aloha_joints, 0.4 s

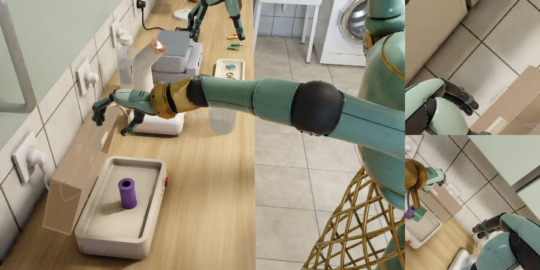R joints 166 3 25 85 -28 -51 33, 445 -91 1241, 0 0 -100, 100 0 0, 81, tips 13 -10 103, 18 89 104, 3 90 105. L joints 112 9 51 67 45 40 -83, 630 69 1113, 53 0 -85, -85 0 -53, 35, tips 13 -15 104, 17 -63 105, 4 -63 105. Torso joints 764. Camera 407 634 1550, 7 -78 -62, -99 -10 2
[1.958, 0.165, 0.889, 1.169, 0.778, 0.703, -1.447, 0.44, 0.013, -0.015, 0.104, 0.017, -0.063, 0.105, 0.004, -0.063, 0.105, 2.891, 0.061, 0.441, 1.475, -0.495, -0.891, 0.569, 1.00, 0.013, -0.010, 0.103, 0.018, 0.089, 0.104, 0.003, 0.090, 0.105, 0.764]

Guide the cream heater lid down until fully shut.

[1.903, 0.125, 0.879, 1.051, 0.840, 0.646, -1.512, 0.44, 0.013, -0.015, 0.104, 0.017, -0.062, 0.105, 0.004, -0.063, 0.105, 2.890, 0.061, 0.441, 1.474, -0.495, -0.891, 0.569, 1.00, 0.013, -0.010, 0.103, 0.018, 0.089, 0.104, 0.003, 0.090, 0.105, 0.764]
